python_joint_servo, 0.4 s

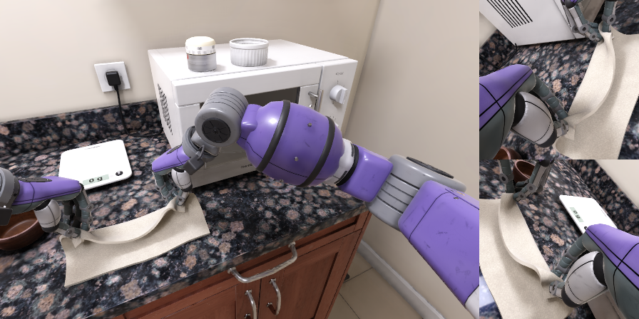R joints 90 38 -57 102 63 -73 15, 559 -79 63, 0 0 -100, 77 64 0, 0, tips 16 42 122, 21 58 125, 4 56 124, -13 52 121. L joints 106 47 -79 103 73 -60 18, 556 101 63, 0 0 -100, -77 64 0, 0, tips 17 -44 121, 21 -59 125, 4 -55 124, -12 -52 122. Torso joints 422. Camera 170 -37 412, 75 -35 -56, -42 -91 0
right.servo_j([1.576, 0.668, -0.995, 1.782, 1.099, -1.272, 0.259])
right.gripper.move(0.000)
right.move_thumb(0.016, 0.042, 0.122)
right.move_index(0.021, 0.058, 0.125)
right.move_middle(0.004, 0.056, 0.124)
right.move_ring(-0.013, 0.052, 0.121)
left.servo_j([1.854, 0.813, -1.377, 1.798, 1.275, -1.040, 0.313])
left.gripper.move(0.000)
left.move_thumb(0.017, -0.044, 0.121)
left.move_index(0.021, -0.059, 0.125)
left.move_middle(0.004, -0.055, 0.124)
left.move_ring(-0.012, -0.052, 0.122)
torso.move(0.422)

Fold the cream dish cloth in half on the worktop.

right.servo_j([1.560, 0.696, -0.989, 1.842, 1.095, -1.283, 0.289])
right.move_thumb(0.018, 0.063, 0.112)
right.move_index(0.020, 0.042, 0.119)
right.move_middle(0.004, 0.050, 0.121)
left.servo_j([1.847, 0.836, -1.374, 1.862, 1.252, -1.051, 0.358])
left.move_thumb(0.018, -0.063, 0.112)
left.move_index(0.020, -0.043, 0.119)
left.move_middle(0.005, -0.049, 0.121)
